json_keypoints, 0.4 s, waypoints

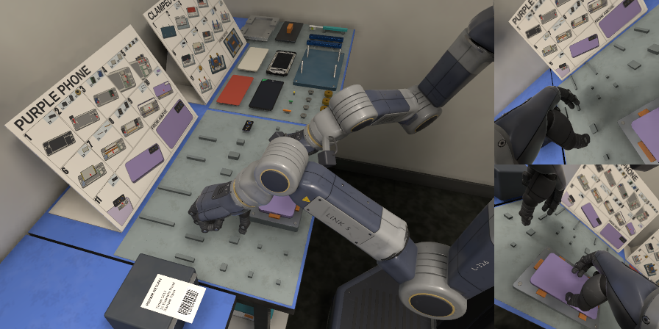R 444 3 44, -1 0 -100, 100 2 -1, 40, tips 15 20 125, 24 75 126, 6 75 126, -10 40 66, -21 39 59. L 529 162 58, -1 0 -100, -100 0 1, 62, tips 15 -9 125, 23 -86 125, 6 -86 126, -10 -40 66, -22 -39 60. Base. Camera 346 537 636, 23 -67 -71, -95 -30 -3
{"right": {"points": [445.0, 2.7, 163.5, 414.0, 2.5, 43.8, 474.2, 3.5, 43.3], "thumb": [15.2, 19.7, 124.7], "index": [23.8, 74.7, 126.2], "middle": [6.2, 75.0, 125.8], "ring": [-10.1, 40.2, 65.8], "little": [-21.4, 39.1, 59.5]}, "left": {"points": [530.3, 161.4, 178.3, 488.4, 161.6, 58.7, 570.2, 161.7, 58.0], "thumb": [14.9, -8.7, 124.6], "index": [23.4, -85.5, 125.4], "middle": [6.1, -85.6, 125.5], "ring": [-9.9, -40.3, 65.8], "little": [-21.6, -39.0, 59.9]}, "base": [0.0, 0.0, 0.000]}

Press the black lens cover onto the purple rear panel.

{"right": {"points": [449.7, -31.5, 181.2, 419.5, -32.1, 61.3, 479.4, -32.0, 61.1], "thumb": [15.3, 19.9, 123.7], "index": [23.5, 74.7, 125.2], "middle": [6.3, 75.0, 125.0], "ring": [-10.1, 40.2, 66.2], "little": [-21.1, 38.9, 60.1]}, "left": {"points": [530.4, 161.5, 178.5, 488.2, 161.7, 58.9, 570.4, 161.8, 58.2], "thumb": [14.8, -8.8, 124.6], "index": [23.4, -85.7, 125.4], "middle": [6.2, -85.9, 125.5], "ring": [-9.9, -40.3, 65.6], "little": [-21.4, -39.0, 60.2]}, "base": [0.1, 0.1, 0.000]}
